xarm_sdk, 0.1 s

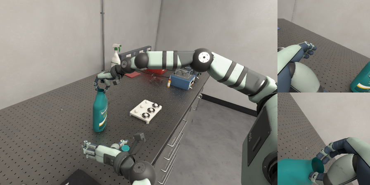R 753 -37 242, 22 4 -97, 96 18 22, 27, tips 13 19 104, 21 58 105, 5 59 105, -8 35 48. L 542 161 191, 61 -72 -34, -77 -64 -1, 81, tips 12 31 89, 18 -110 89, 3 -111 91, -11 -111 88. Camera 263 469 620, 42 -77 -48, -85 -52 9
right.set_servo_cartesian([753.3, -37.0, 242.1, 167.0, 0.2, 100.5])
right.set_gripper_position(280)
right.move_thumb(12.6, 19.2, 104.4)
right.move_index(21.0, 57.9, 105.3)
right.move_middle(5.0, 58.9, 104.8)
right.move_ring(-8.4, 34.6, 48.3)
left.set_servo_cartesian([542.5, 160.7, 191.4, -179.1, -70.4, -50.8])
left.set_gripper_position(850)
left.move_thumb(12.4, 31.5, 89.1)
left.move_index(17.7, -110.3, 89.2)
left.move_middle(3.2, -110.6, 91.1)
left.move_ring(-10.7, -110.6, 87.9)

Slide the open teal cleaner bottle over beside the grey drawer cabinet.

right.set_servo_cartesian([731.2, -46.8, 251.6, 166.6, 0.3, 100.8])
right.set_gripper_position(122)
right.move_thumb(16.1, 50.7, 91.4)
right.move_index(17.9, 40.0, 99.4)
right.move_middle(5.0, 45.9, 99.8)
right.move_ring(-8.3, 34.7, 48.1)
left.set_servo_cartesian([540.7, 160.7, 192.3, -179.0, -70.4, -50.9])
left.move_thumb(12.5, 31.5, 89.0)
left.move_middle(3.3, -110.6, 91.1)
left.move_ring(-10.6, -110.6, 87.8)
